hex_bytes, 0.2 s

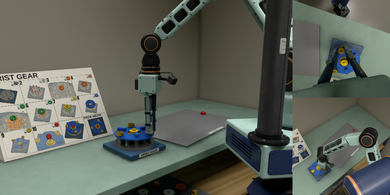R 15 296 985, 0 100 -1, -28 -1 -96, 25. Base. Camera 386, 0 19 98, 100 0 0

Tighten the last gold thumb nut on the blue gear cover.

80080080080A7FD7F5E26800800800
